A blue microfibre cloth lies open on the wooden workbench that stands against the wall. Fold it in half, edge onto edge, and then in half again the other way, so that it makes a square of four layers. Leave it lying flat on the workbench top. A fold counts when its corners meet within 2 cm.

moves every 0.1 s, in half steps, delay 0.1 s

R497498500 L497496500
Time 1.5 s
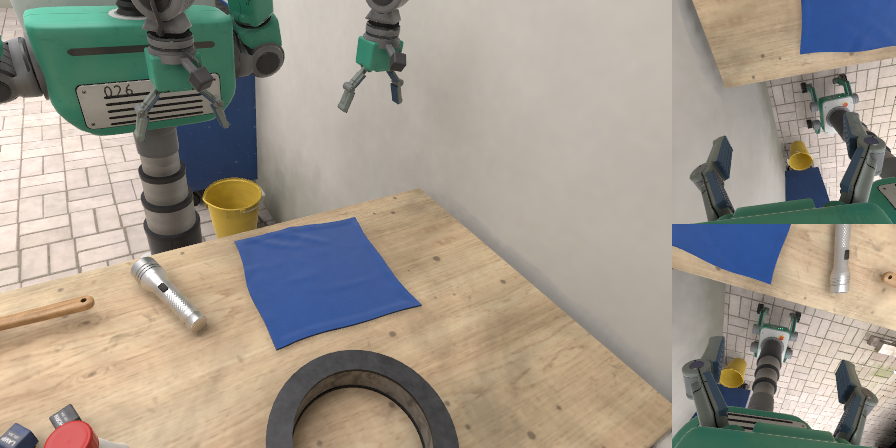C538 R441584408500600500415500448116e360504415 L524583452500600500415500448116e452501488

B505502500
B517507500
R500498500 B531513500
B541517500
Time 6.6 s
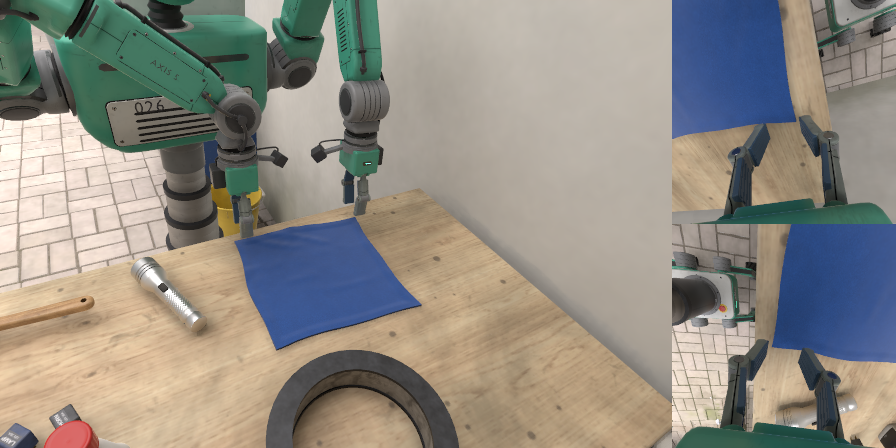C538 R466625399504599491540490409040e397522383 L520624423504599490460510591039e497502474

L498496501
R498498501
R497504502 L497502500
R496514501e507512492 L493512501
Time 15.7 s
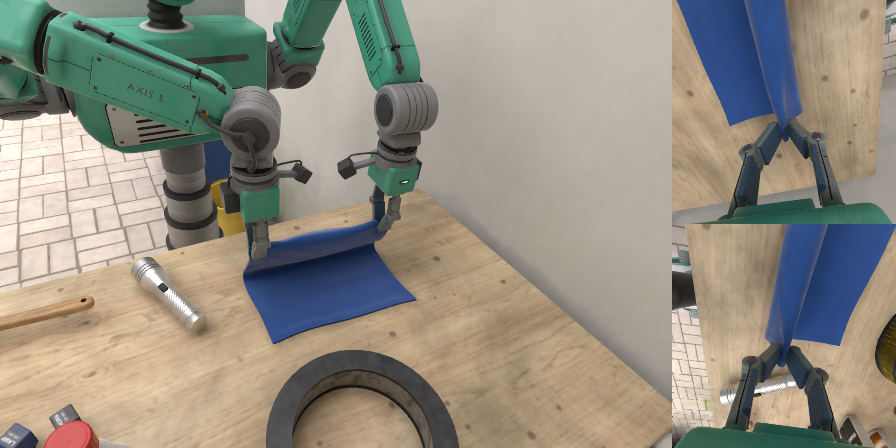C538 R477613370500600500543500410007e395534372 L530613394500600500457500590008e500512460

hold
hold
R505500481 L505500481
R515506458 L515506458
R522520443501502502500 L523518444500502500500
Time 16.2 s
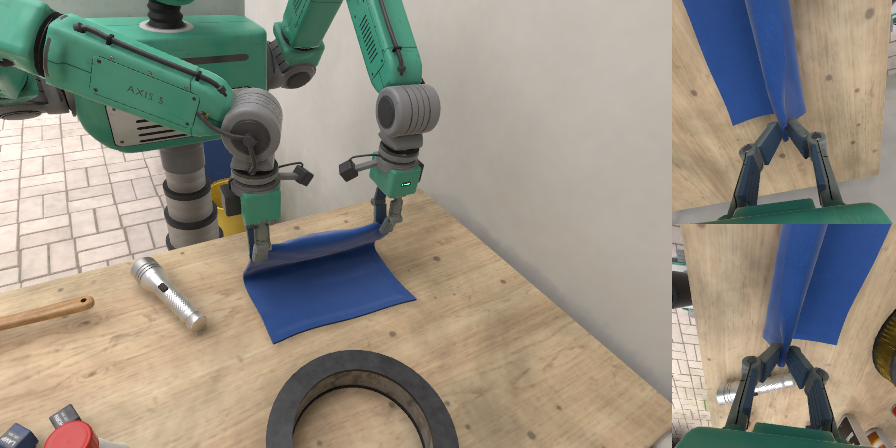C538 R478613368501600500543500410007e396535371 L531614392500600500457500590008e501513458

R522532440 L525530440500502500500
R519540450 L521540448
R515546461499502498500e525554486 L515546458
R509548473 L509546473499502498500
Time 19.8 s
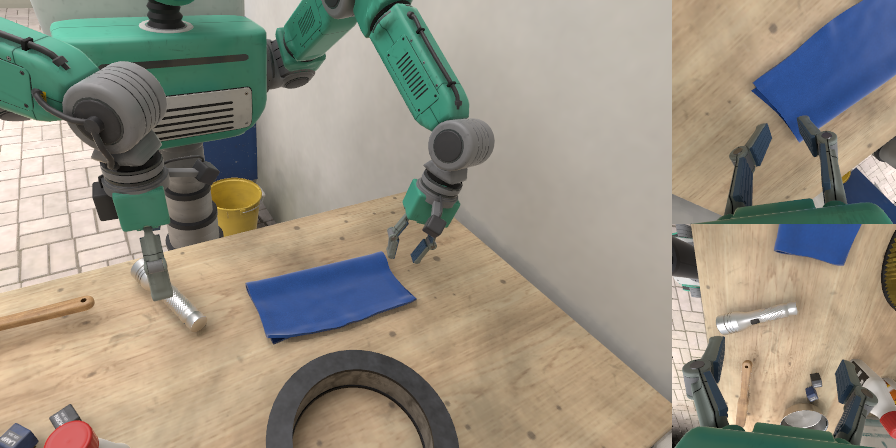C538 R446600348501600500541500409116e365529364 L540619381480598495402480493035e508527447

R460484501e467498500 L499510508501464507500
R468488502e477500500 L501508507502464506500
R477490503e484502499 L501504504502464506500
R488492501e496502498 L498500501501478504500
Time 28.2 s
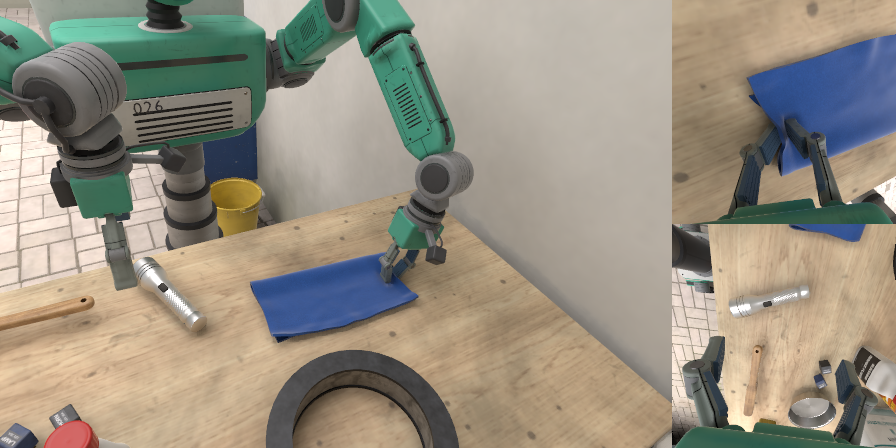C538 R437597348500600501541500409116e356527364 L537634382476597489412474461006e512531445

Le560514529
Le559518530
Le558522529
Le556528527
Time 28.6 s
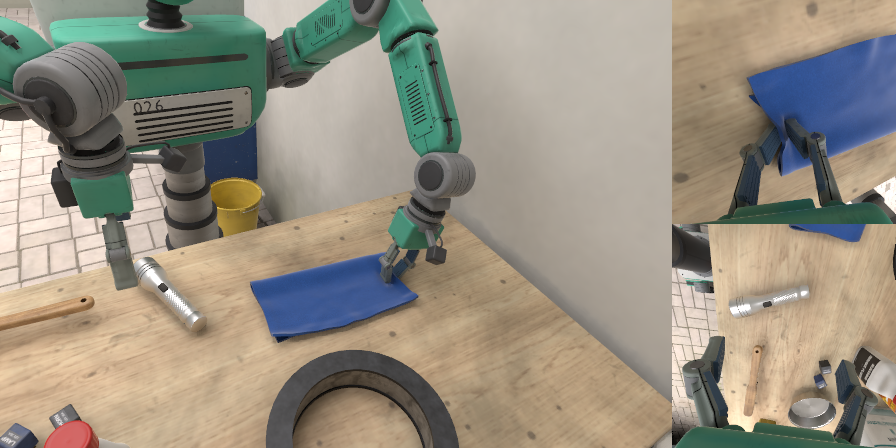C538 R438597348500600501541500409116e355527364 L537634382476597489412474461006e524532452

Le555532526
Le554536527
Le552540525
L498494504500500497500e536530517
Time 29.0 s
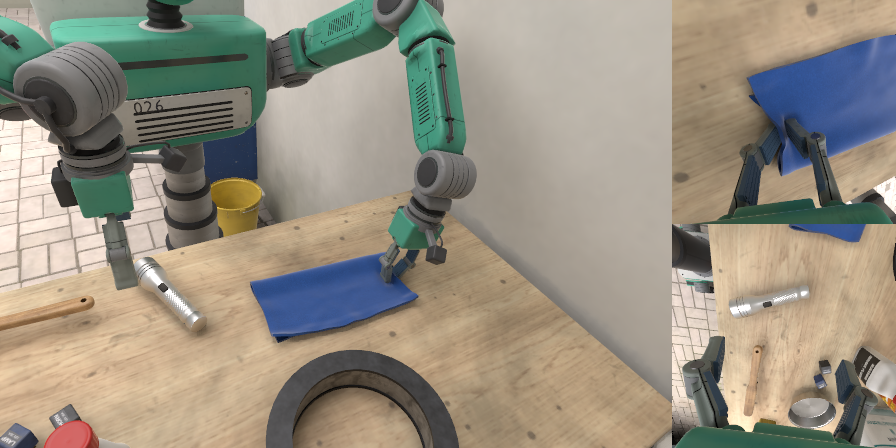C538 R438597348500600501541500409116e355527364 L537634382476597489412474461006e536537459

L497480502502500496500e509506505
L486456498504500492500e482482493
L470426488506500488500
L453416481506500485500
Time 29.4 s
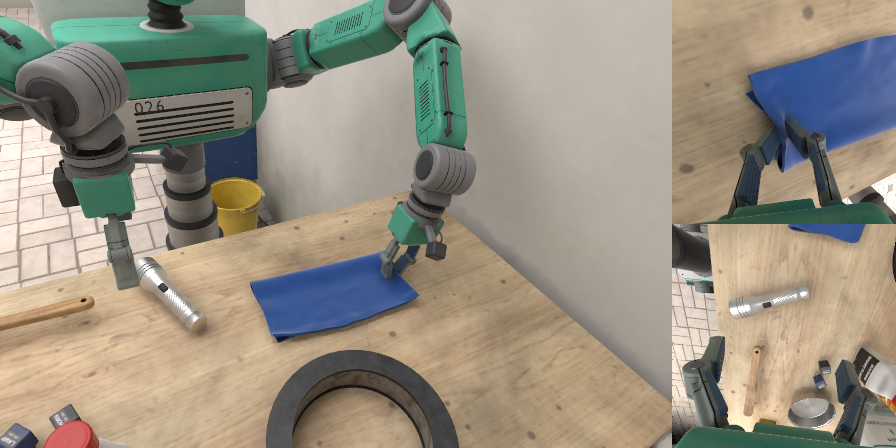C538 R438597348500600501541501409116e355527364 L536630381479597491411477461006e538537462

L438422475508500484500
L426440469508500484500
L419454464508500484500
L415474462506500485500
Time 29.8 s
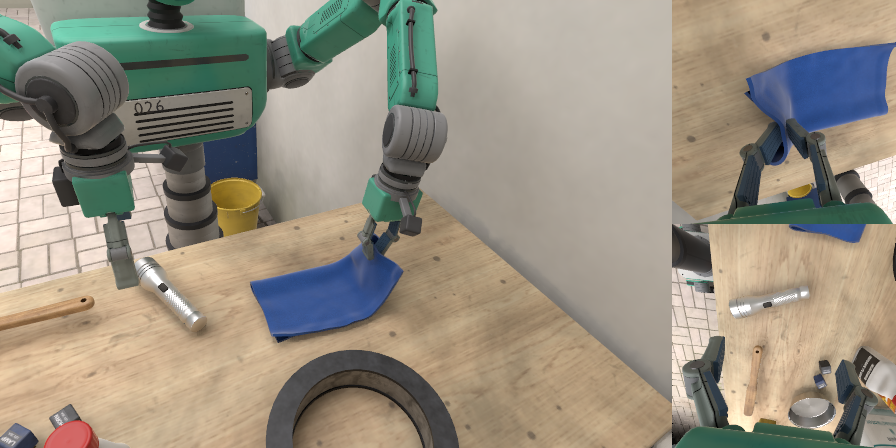C538 R438597348500600501541500409116e355527364 L523615376491599496409490460005e523527457

L409490461506500488500
L411510463504500492500
L417530465e458534452
L430542471e477542457
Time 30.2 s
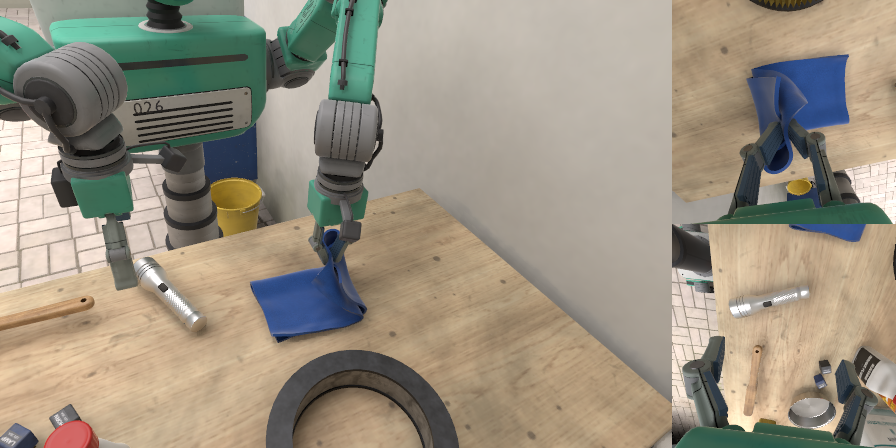C538 R437597348500600501541501409116e356527364 L504613367500600500409500459005e506526447

L446546476e481542462
L462540484
L474530492
L486518498
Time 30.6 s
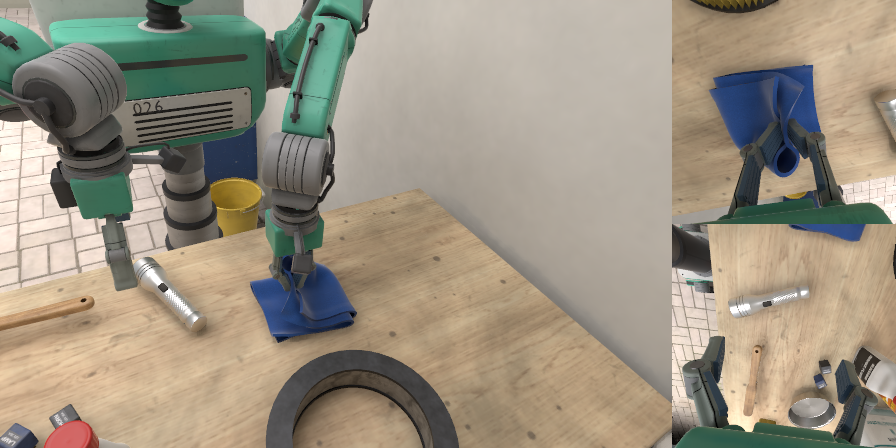C538 R437597347500600501541501409116e356527364 L491622361500600501409501459005e501533439

hold
hold
hold
hold
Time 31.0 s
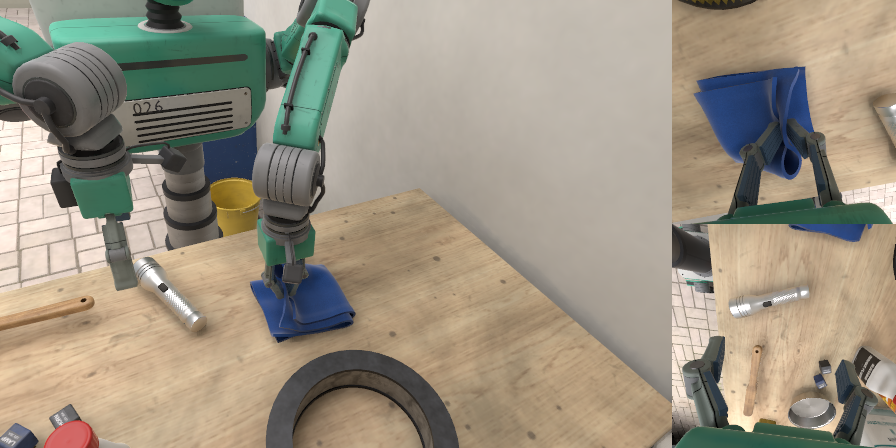C538 R438597348500600501541501409116e356527364 L489625361500600500409500459005e500535438

hold
L488500497
L477504493
L478514494
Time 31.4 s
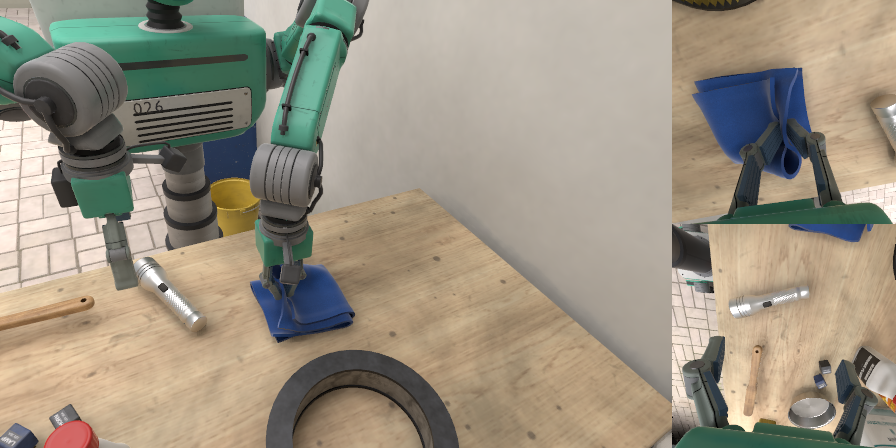C538 R438597348500600501541500409116e356527364 L488625360500600500409500459005e499535437

L488520497500500500524
L496512501
hold
hold
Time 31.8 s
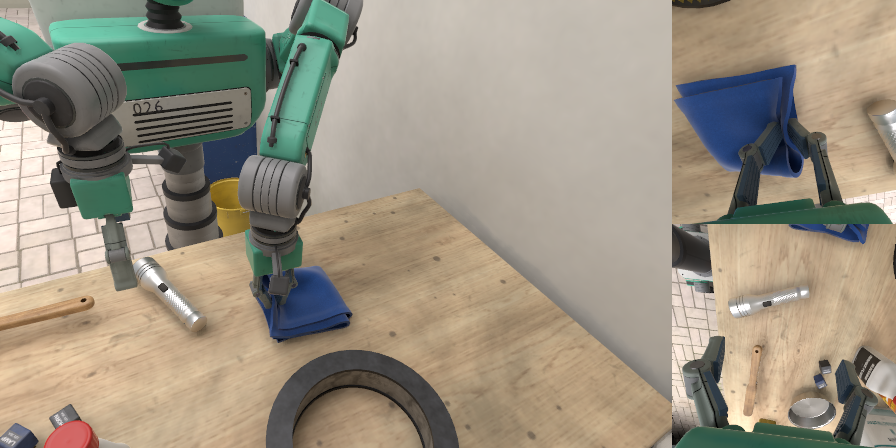C538 R437597347500600501541501409116e356527364 L485629359500600500409500459017e497537435

hold
hold
L500498503
L493494501
L485488497
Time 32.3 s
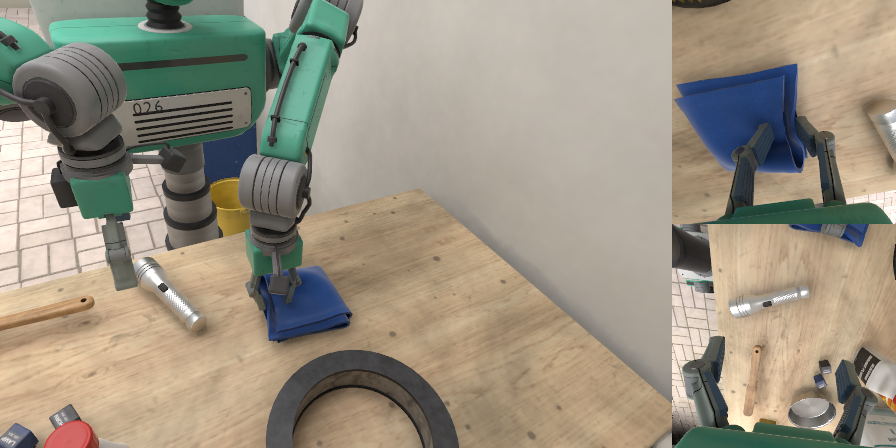C538 R438597348500600501541501409116e356527364 L485629359500600500409500459029e497537435

L479468493
L480450497500500500509
L495448519
L513458543500500500519
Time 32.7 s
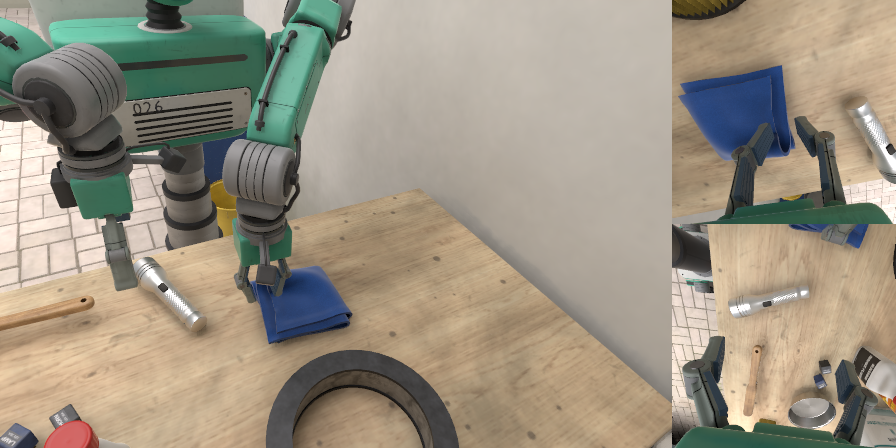C538 R437597347500600501541501409116e356527364 L481622358500600500409500459029e494536436

L522486558
L522518558500500500523e530480522
L516548541
L509560521
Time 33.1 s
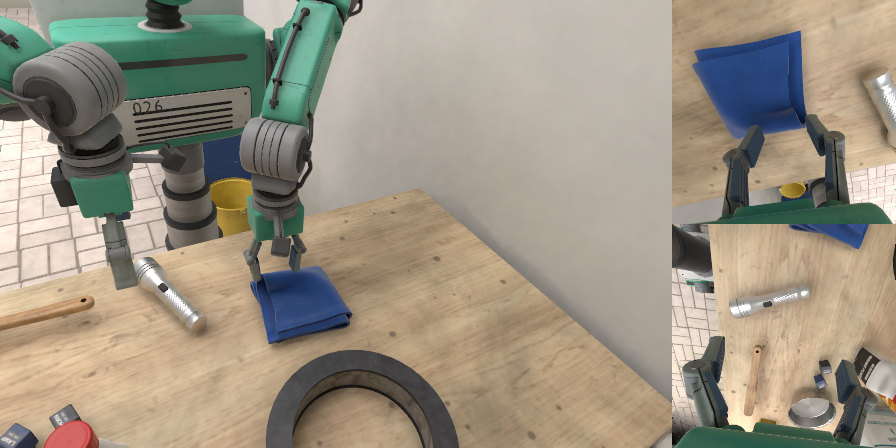C538 R438597348500600501541500409116e356527364 L485622369500600500409500459052e499527443

L503550510
L499530506
L498512504
hold
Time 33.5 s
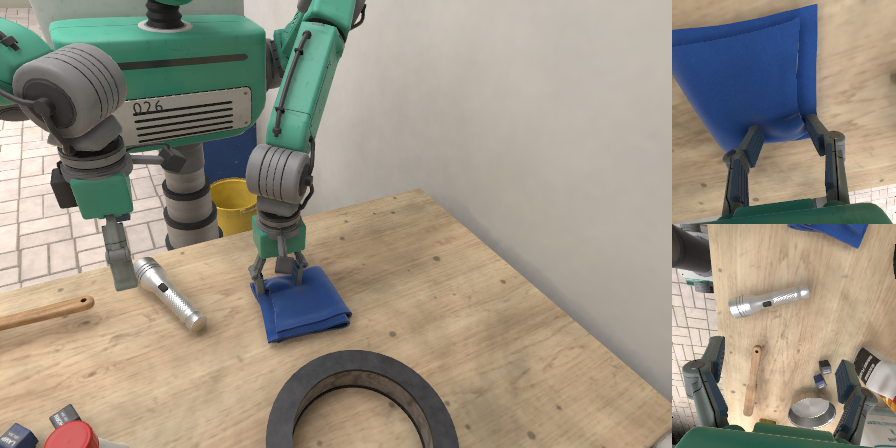C538 R437597347500600501541501409116e356527364 L486631370500600500409501459052e500530441

L501500504
hold
L500496503
L501478504
L502456506498500501534
L505432509
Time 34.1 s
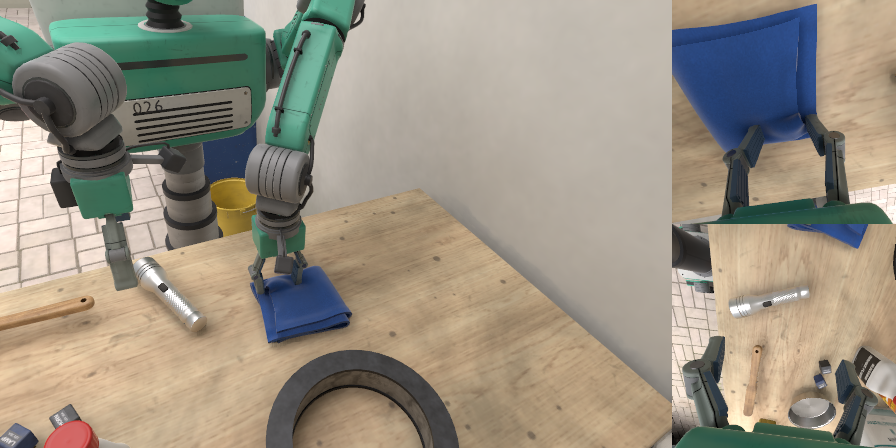C538 R437597347500600501541501409116e356527364 L486630370501600500409501459052e499529441

L505416514500500500540
L507410519500500500540
L510414523500500500540e511470534
L511420524500500500540
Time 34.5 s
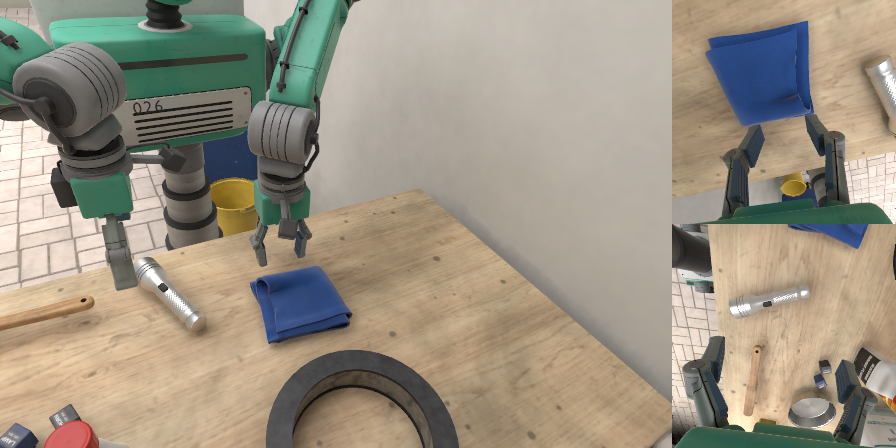C538 R437597348500600501541501409116e356527364 L487614373500600500409500459052e500521448

L511428524501500502540
L510440523501500502540
L509454518502500499540
L504474512502500499540
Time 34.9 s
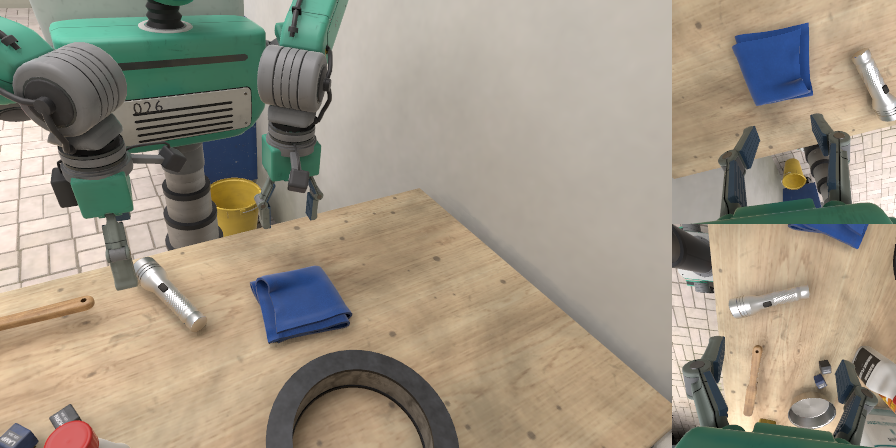C538 R438597348500600501541501409116e356527364 L489599377500600499409500459075e502514457

L501490504500500500523
hold
hold
hold
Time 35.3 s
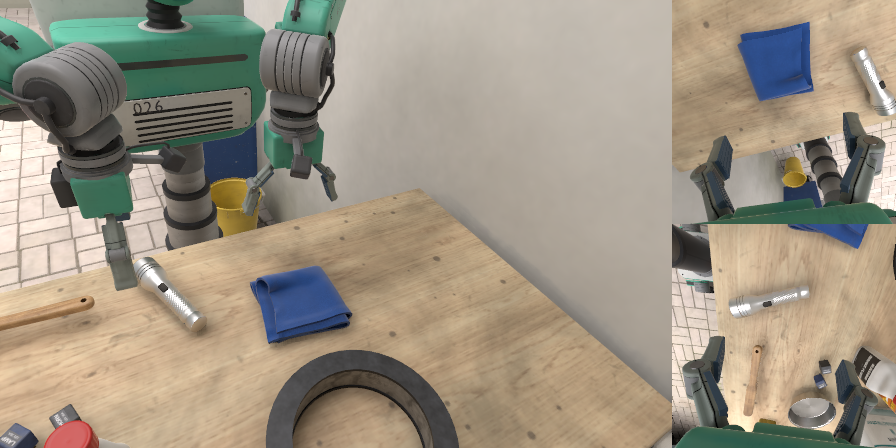C538 R437597348500600501541501409116e356527364 L490596378500600500409500459115e502513458

hold
hold
hold
hold
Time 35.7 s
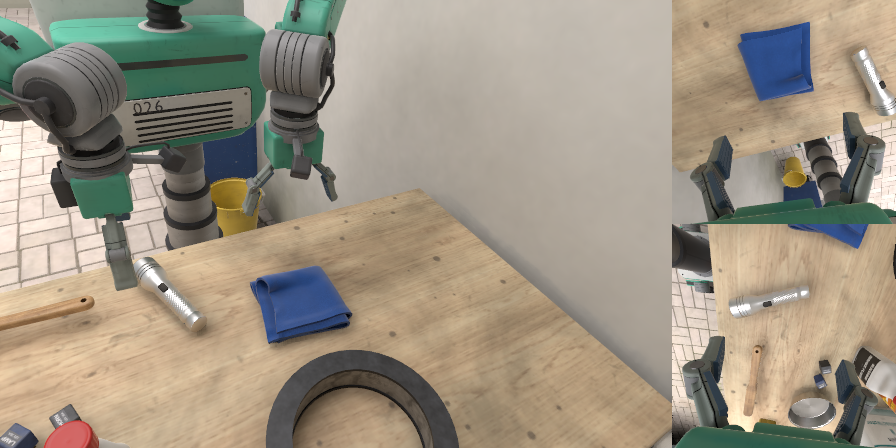C538 R437597348500600501541501409116e356527364 L490596378500600500409500459115e502513458

hold
hold
hold
hold
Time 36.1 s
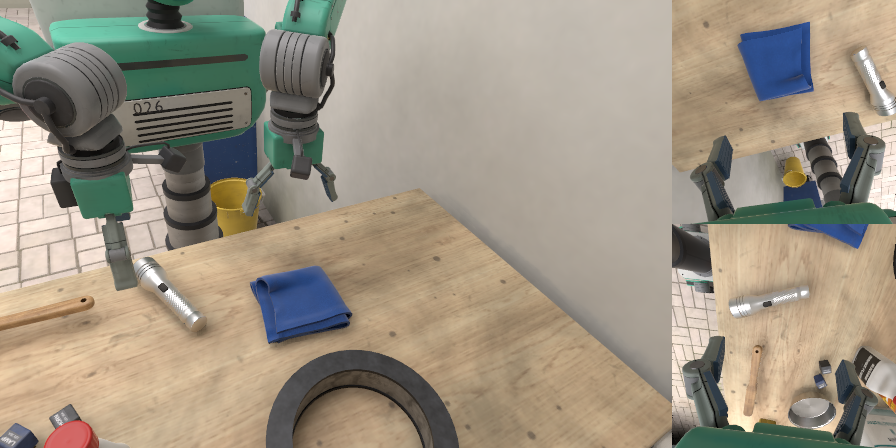C538 R437597348500600501541501409116e356527364 L490596378500600500409500459115e502513458

done
